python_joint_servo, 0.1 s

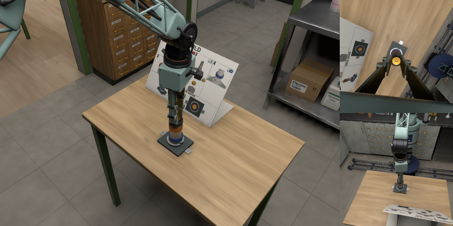R joints -1 48 84 -1 48 75, 920 20 164, -1 -1 -100, -96 -29 1, 32. Torso joints 221. Camera 354 -473 897, 53 49 -69, 68 -73 0
arm.servo_j([-0.025, 0.844, 1.467, -0.009, 0.838, 1.307])
arm.gripper.move(0.032)
torso.move(0.221)

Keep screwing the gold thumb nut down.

arm.gripper.move(0.045)
